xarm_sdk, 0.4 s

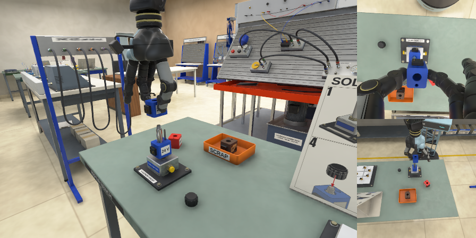R 696 5 1013, 0 1 -100, -33 94 1, 33, tips 0 -28 175, 30 100 175, 0 28 178, -30 99 175. Camera 574 -483 1135, 34 88 -33, 93 -37 -4
arm.set_servo_cartesian([696.1, 5.2, 1012.6, 179.6, 0.1, -160.8])
arm.set_gripper_position(183)
arm.move_thumb(0.0, -28.2, 175.5)
arm.move_index(30.3, 99.7, 174.7)
arm.move_middle(0.0, 27.8, 177.6)
arm.move_ring(-30.3, 99.0, 175.1)

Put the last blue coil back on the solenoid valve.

arm.set_servo_cartesian([699.7, -1.1, 995.8, 180.0, -0.1, -160.8])
arm.set_gripper_position(101)
arm.move_thumb(0.0, 3.0, 162.2)
arm.move_index(30.3, 99.4, 174.9)
arm.move_middle(0.0, -18.9, 154.0)
arm.move_ring(-30.3, 98.8, 175.2)
